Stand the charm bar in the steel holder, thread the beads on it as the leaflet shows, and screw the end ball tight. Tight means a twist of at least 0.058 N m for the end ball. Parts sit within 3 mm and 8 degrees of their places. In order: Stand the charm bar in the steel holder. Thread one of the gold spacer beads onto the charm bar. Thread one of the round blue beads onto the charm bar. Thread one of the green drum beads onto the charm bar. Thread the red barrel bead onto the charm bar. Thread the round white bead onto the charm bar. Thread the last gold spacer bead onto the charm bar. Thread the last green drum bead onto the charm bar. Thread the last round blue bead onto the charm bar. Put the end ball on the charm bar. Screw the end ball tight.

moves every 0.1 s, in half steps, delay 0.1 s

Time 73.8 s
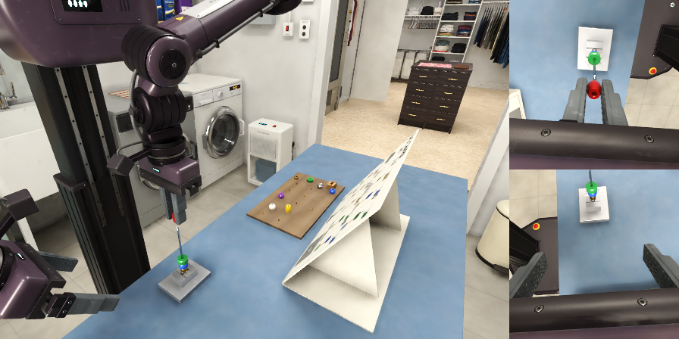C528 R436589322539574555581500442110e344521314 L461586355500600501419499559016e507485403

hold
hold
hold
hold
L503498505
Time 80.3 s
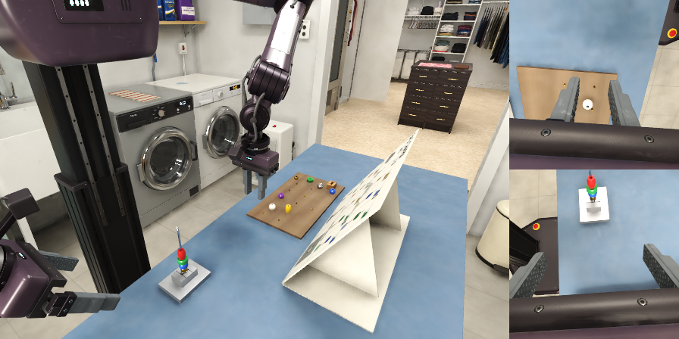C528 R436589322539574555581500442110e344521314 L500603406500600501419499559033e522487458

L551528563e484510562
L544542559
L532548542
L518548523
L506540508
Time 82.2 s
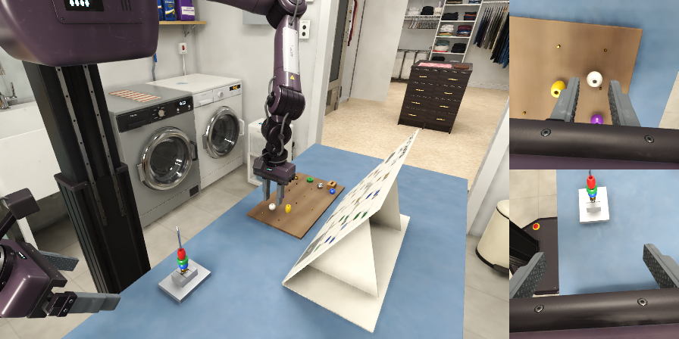C528 R437589322539574555581500442110e344521314 L512619420500600501419499559033e519493470

L497516501
L497518501
L499518502
L499514502e496514501
L499510502e494516504
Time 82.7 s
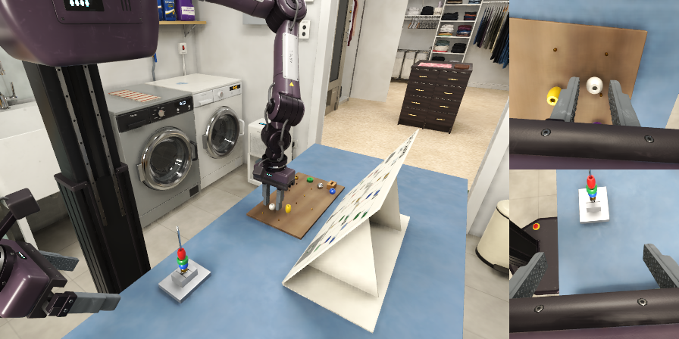C528 R437589322539574555581500442110e344521314 L512624420500600501419499559033e518496468

L499506502
hold
hold
L497498501500500500497
hold
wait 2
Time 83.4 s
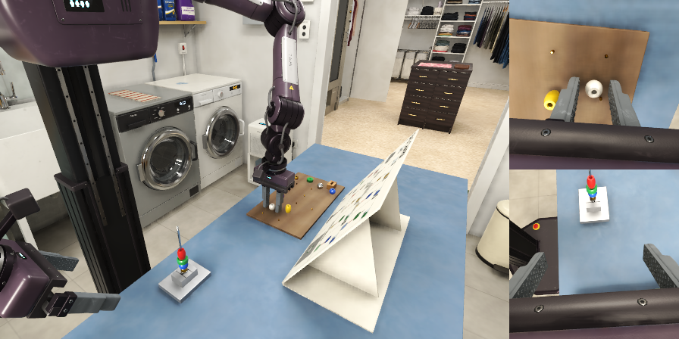C528 R436589322539574555581500442110e344521314 L512625420500600501419499559033e517498469

L499498502498500499497
hold
L499500502500500500497
hold
L498498499500500500497
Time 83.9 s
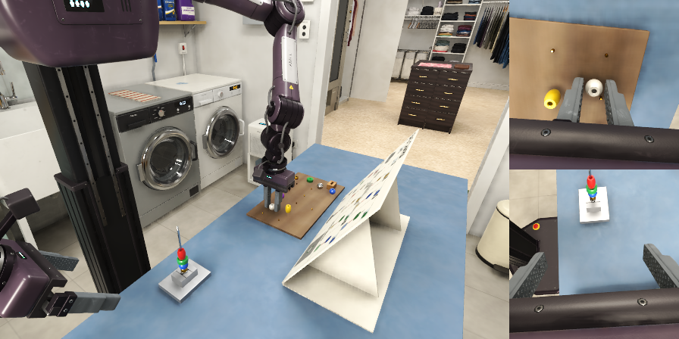C528 R436589322539574555581500442110e344521314 L512625421500600500419500559024e517498469

hold
L499498502500500500497
L499500502
L499500502501500498497
hold
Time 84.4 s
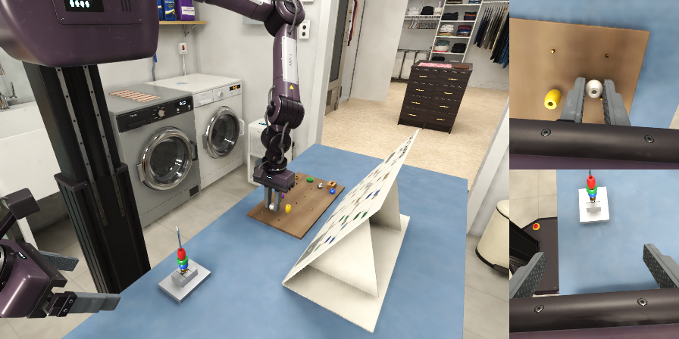C528 R436589322539574555581500442110e344521314 L512625420500600501419499559019e517498469

L497500501500500500500
hold
hold
L497488501
L497474501
L500458500
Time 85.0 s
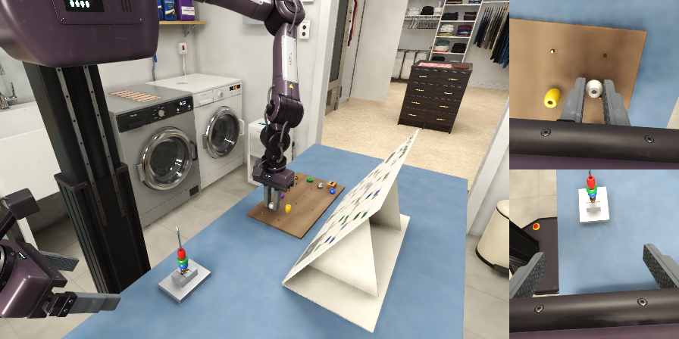C528 R437589322539574555581500442110e344521314 L511623420500600501419499559019e517497469

L496448499
L492434493
L486426485
L478428472e508472496
L468434462
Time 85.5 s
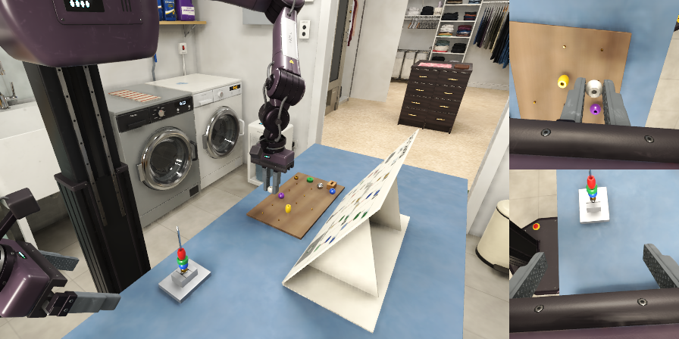C528 R436589322539574555581500442110e344521314 L510607418500600501419500559019e517490475

L461444453
L454456447
L452464442
L449466439
L449470439e513502424
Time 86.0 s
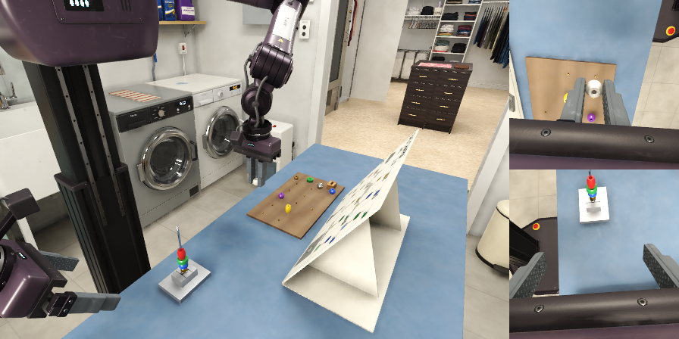C528 R437589322539574555581500442110e344521314 L498594403500600501419500559019e521488466

L447472438e509502421
L447472438e504504419
L449472439e498504417
L451474439e494502418
L451476439e491490415
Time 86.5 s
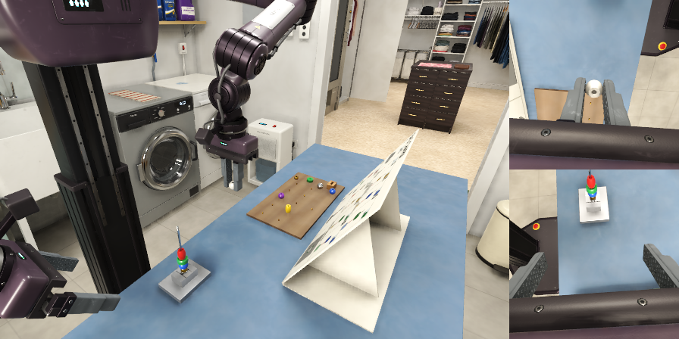C528 R436589322539574555581500442110e344521314 L484586386500600501419500559019e522489444

L448476441e487470407
L450474441e480462407
L450476441e473474415
L449480439e467488422
L447486438e463482422
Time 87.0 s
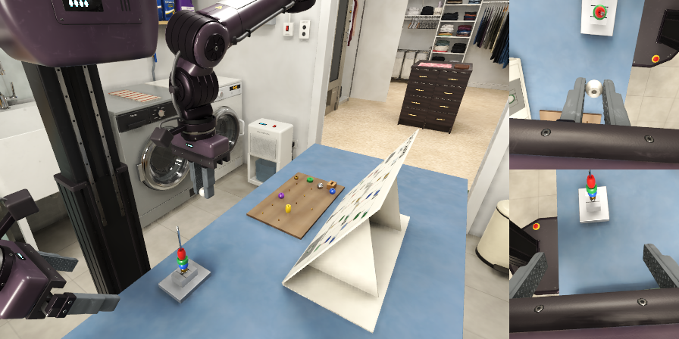C528 R436589322539574555581500442110e344521314 L471580368500600501419500559019e518483420

L449498443e459484427
L461518458
L475534473
L489536488
L498528499
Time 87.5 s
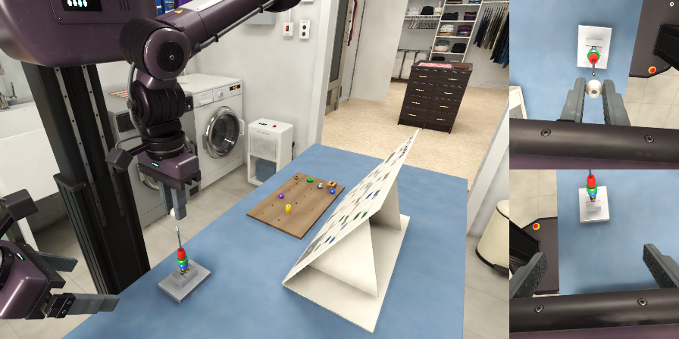C528 R436589322539574555581500442110e344521314 L460584355500600501419499559019e508483403

L501516504
L499504504
hold
hold
hold
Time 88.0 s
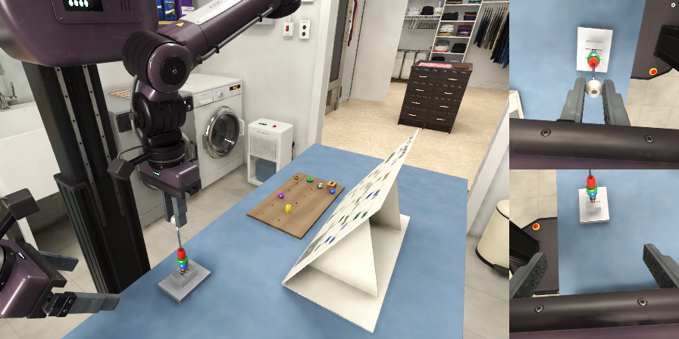C528 R436589322539574555581500442110e344521314 L460587355500600501419499559019e507486403

hold
hold
L501498504
hold
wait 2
L499502502
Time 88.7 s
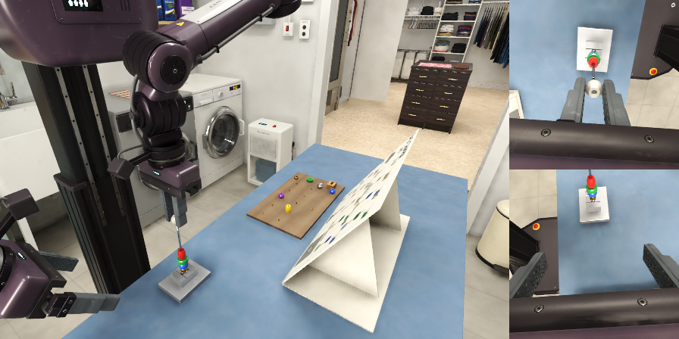C528 R436589322539574555581500442110e344521314 L460587356500600501419499559019e507486403

L499504502
L499506504
L499506504
L501506504
L501506503
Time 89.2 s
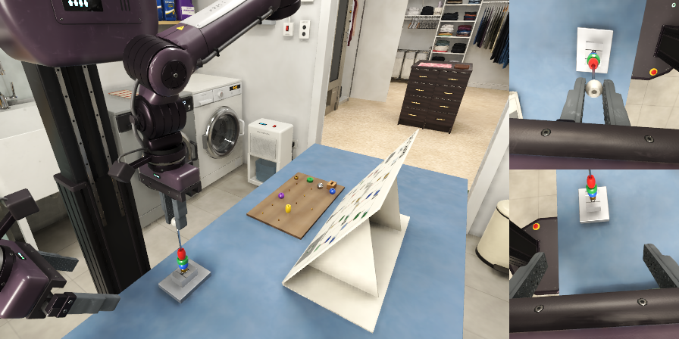C528 R436589322539574555581500442110e344521314 L460588355500600501419499559019e507486403

L499506502
L499504504
L499506504
L499508502
L501510503
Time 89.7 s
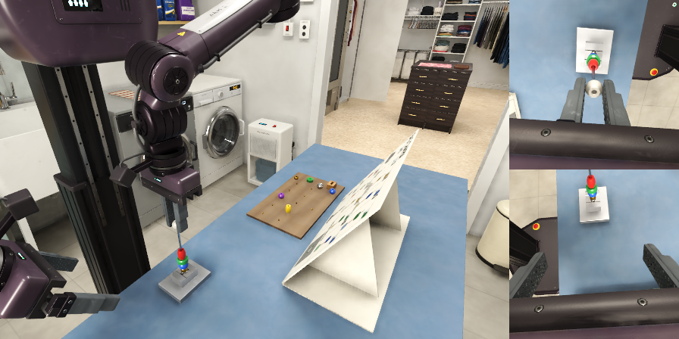C528 R436589322539574555581500442110e344521314 L460590356500600501419499559019e507487403

L501510503
L499514502
L499518504
L501522504
L499522504
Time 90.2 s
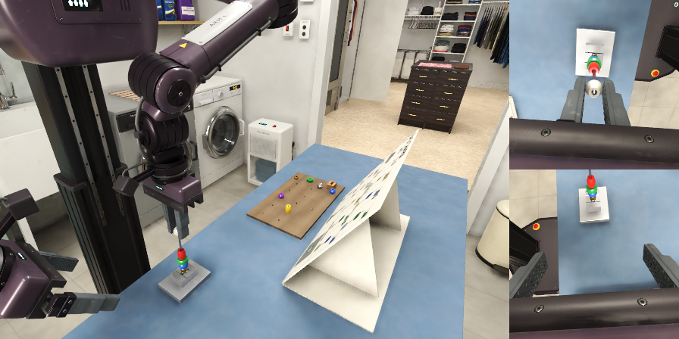C528 R436589322539574555581500442110e344521314 L461595356500600501419499559019e506490402

L499522502
L499524504
L499524504
L502524501e492508493
L502518501
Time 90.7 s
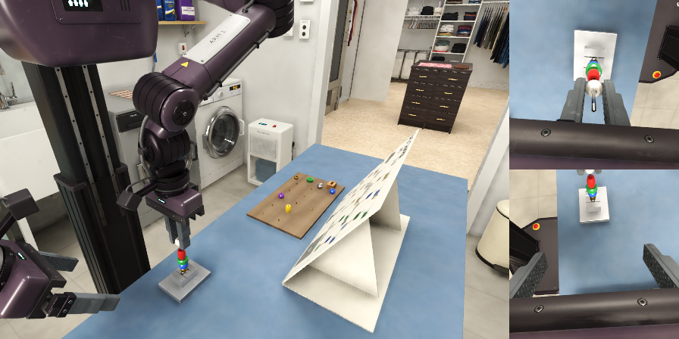C528 R436589322539574555581500442110e344521314 L461602356500600501419499559019e504494402

L499510502
L497504501
hold
hold
hold
L501498504500500500511
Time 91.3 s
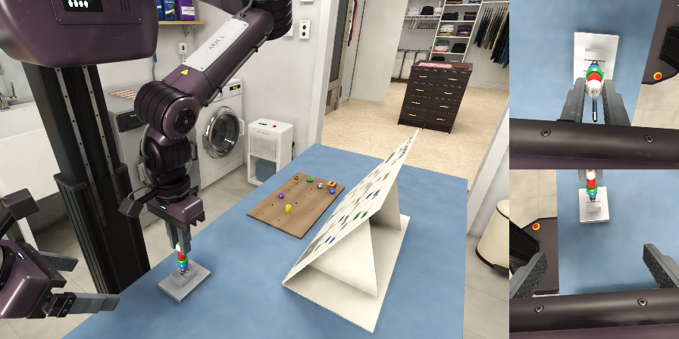C528 R436589322539574555581500442110e344521314 L461604355500600501419499559019e503495401

hold
hold
hold
L499500502
hold
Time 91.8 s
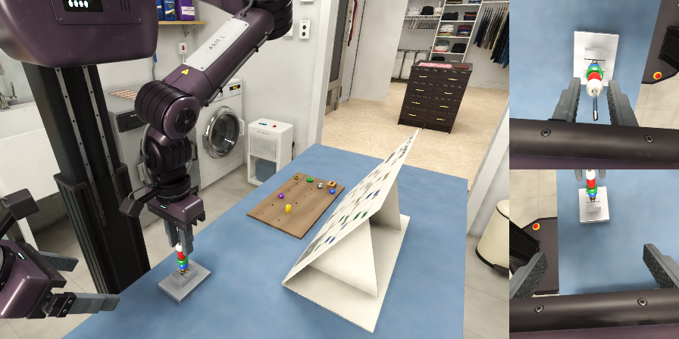C528 R436589322539574555581500442110e344521314 L461604355500600501419499559030e503495401

hold
hold
L505490510
L512482521
L521474532
L528468541
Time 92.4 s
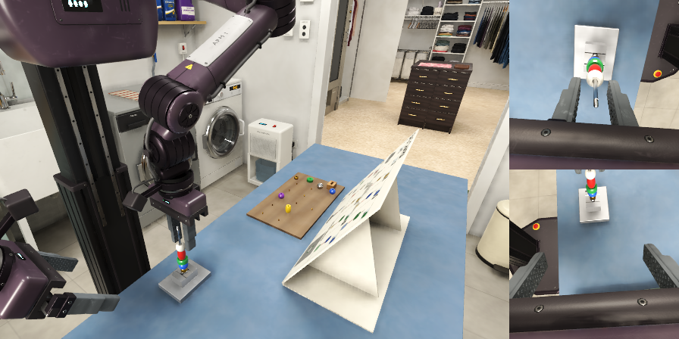C528 R436589322539574555581500442110e344521314 L462602358500600501419499559030e505494403

L539468553
L546472566e544468559
L547482573e543470567
L549494575e536478569
L549502575e531484571
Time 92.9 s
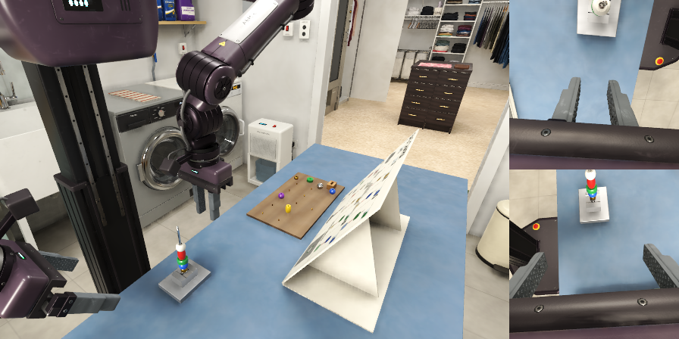C528 R436589322539574555581500442110e344521314 L474595374500600501419500559030e516486418

L547506573e527484572
L547510573
L546510572e517502588
L545510574e512512603
L548510577e505512611
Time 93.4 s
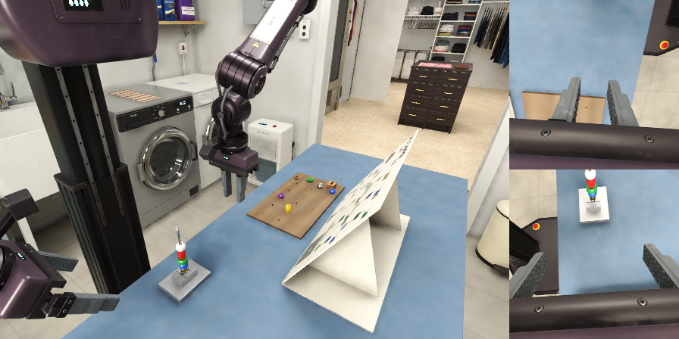C528 R436589322539574555581500442110e344521314 L487597394500600501419499559030e523483439

L550512578e496508606
L550512578e488506606
L549508575
L551506574e476496591
L551506574e470496589
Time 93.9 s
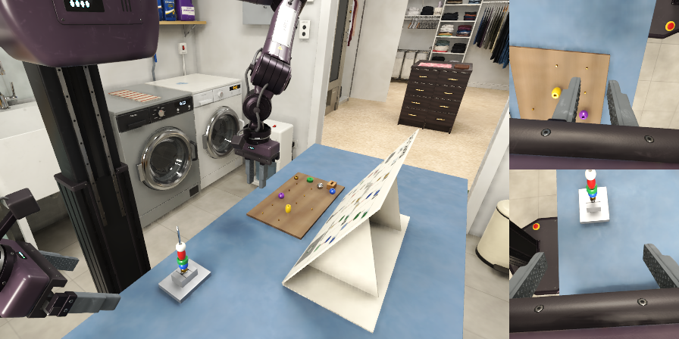C528 R436589322539574555581500442110e344521314 L501600414500600501419499559030e521485468

L549508575e471490575
L549508575
L547508573
L547510573
L545510574
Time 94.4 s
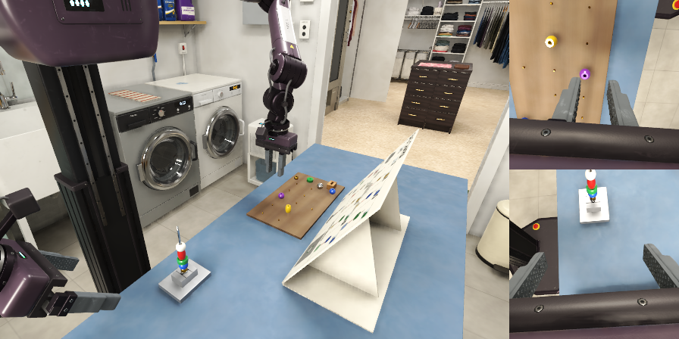C528 R437589322539574555581500442110e344521314 L515602435500600501419499559030e512482489

L545510574
L546508572
L547510573
L546514572
L545526568
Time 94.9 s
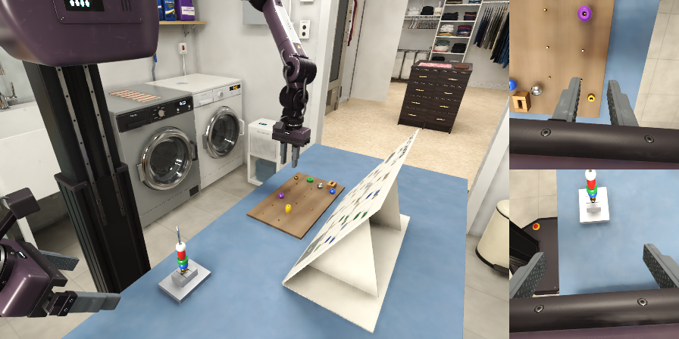C528 R437589322539574555581500442110e344521314 L528606455500600501419499559030e505480499

L541538560
L529548539
L516548522e513526479
L505540510
L499530504
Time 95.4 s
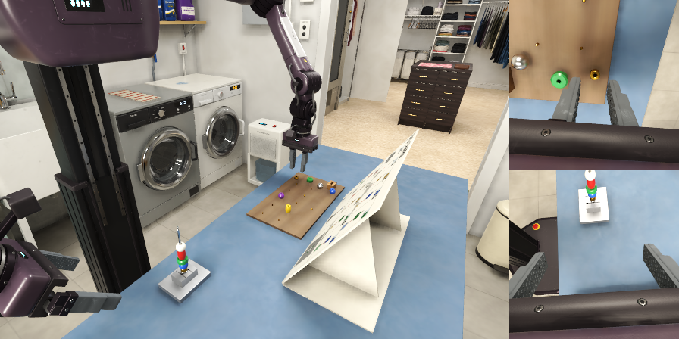C528 R437589322539574555581500442110e344521314 L536617466499600501419499559030e506484496

L498516499
L497504501
hold
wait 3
L497498497
hold
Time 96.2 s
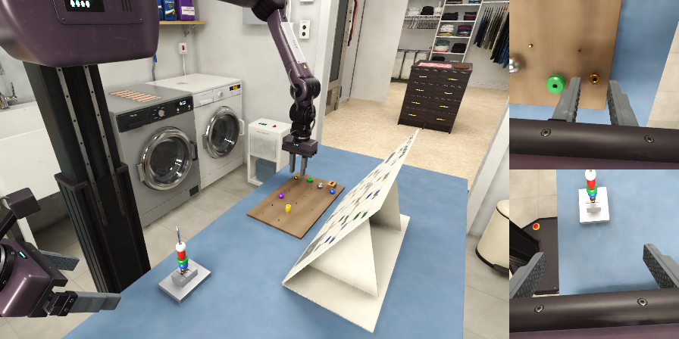C528 R437589322539574555581500442110e344521314 L536620467500600501419499559030e508487494

hold
hold
L498508499
L496518499
L496522501
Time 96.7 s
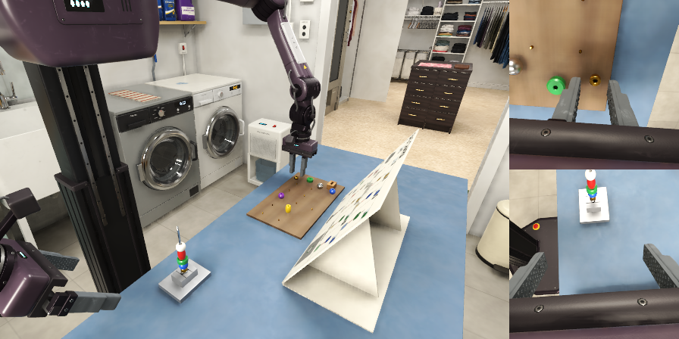C528 R437589322539574555581500442110e344521314 L536621466500600501419499559030e508487494

L497520503
L497512501
hold
hold
hold
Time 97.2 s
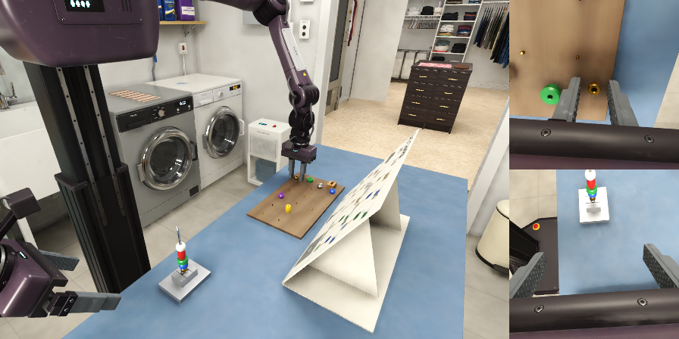C528 R437589322539574555581500442110e344521314 L536626466500600501419499559030e509490491

L500498500498500499497
hold
L497498501500500500500
hold
L498498499
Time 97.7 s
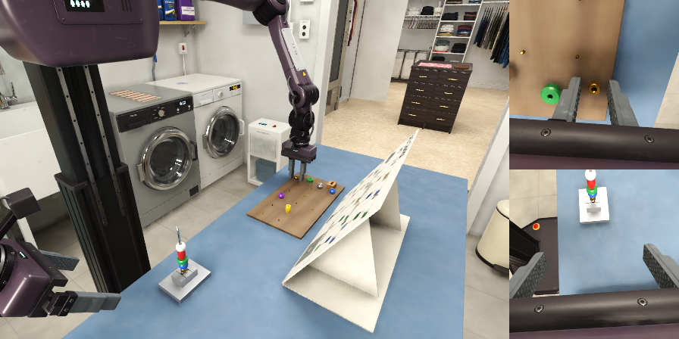C528 R437589322539574555581500442110e344521314 L536626466500600500419500559027e509490492

L498498499500500500497
hold
L500500500500500500497
hold
L497498501500500500497
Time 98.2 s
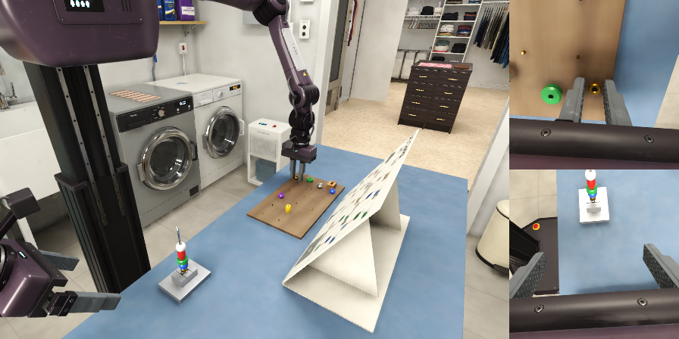C528 R437589322539574555581500442110e344521314 L536626466500600501419499559021e509490491

hold
L498498499501500498497
hold
L497498501500500500497
hold
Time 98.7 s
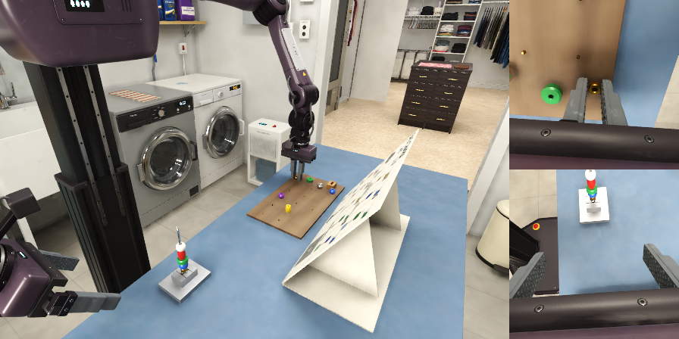C528 R437589322539574555581500442110e344521314 L536626466500600501419500559013e509490491

L497498501500500500497
L498500499
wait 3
L500486500
L500472500
L497456501
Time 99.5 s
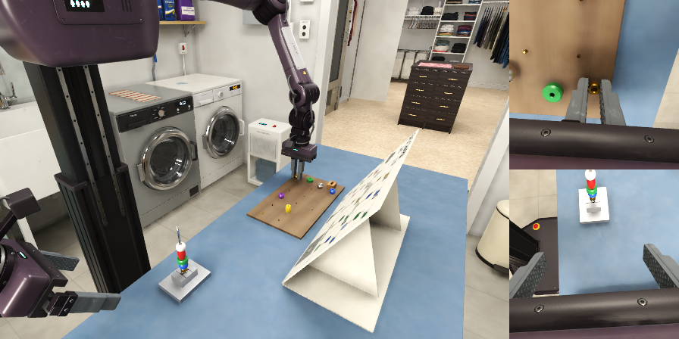C528 R437589322539574555581500442110e344521314 L536624466500600501419500559012e509489492

L494444498
L491432491
L485426480
L475428466
L465436453
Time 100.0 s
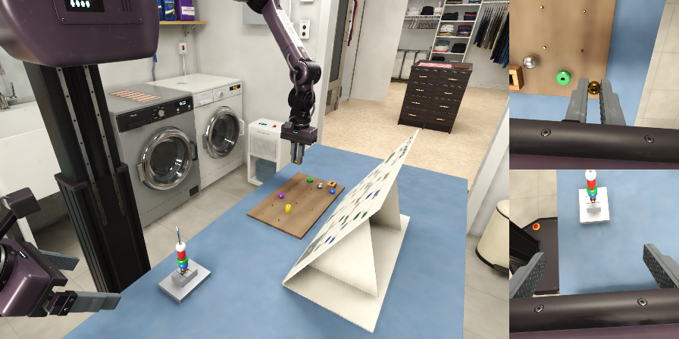C528 R437589323539574555581500442110e344521314 L534607463500600501419500559012e503481501

L458448442
L453460438
L451470433
L451478431
L451480431e530506468
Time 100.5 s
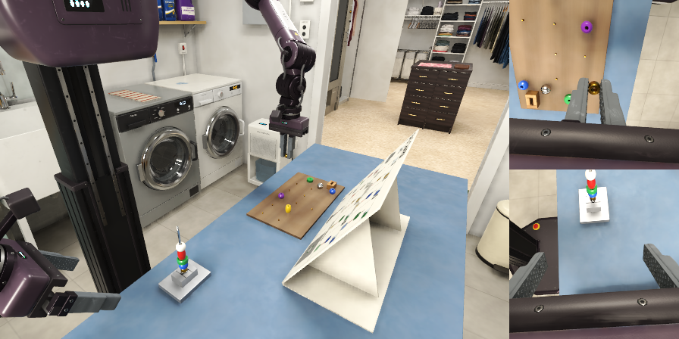C528 R437589322539574555581500442110e344521314 L522595446500600501419500559012e502479502

L449482432e533504465
L449484430e536508455
L449486430
L451484431
L451484433
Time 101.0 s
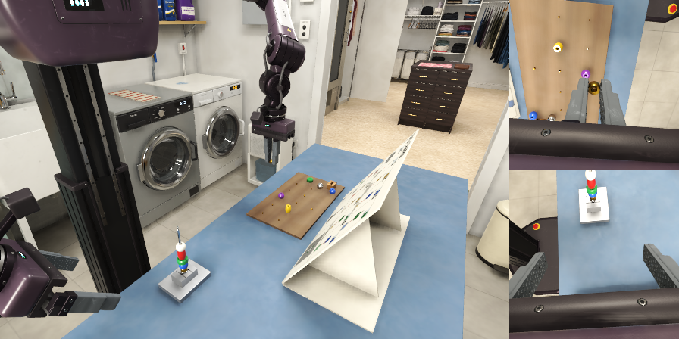C528 R437589322539574555581500442110e344521314 L509591427500600501419500559012e510482492

L449484432
L446484434
L449484432e532512418
L451486433e527510412
L453484432e521512412
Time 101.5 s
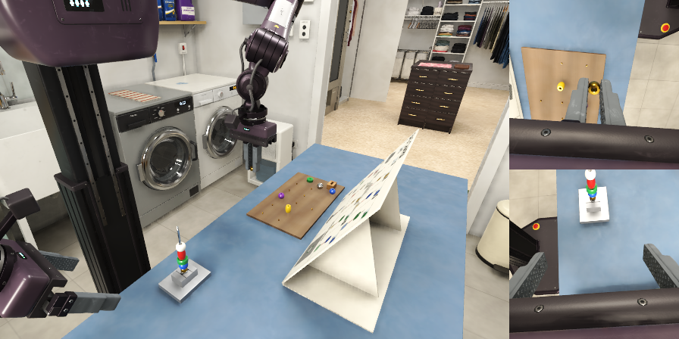C528 R437589322539574555581500442110e344521314 L496587408500600501419500559012e519486473

L453482432e513514410
L453482432e508510406
L451484431e506490394
L449484430e503472391
L451484431e493470394
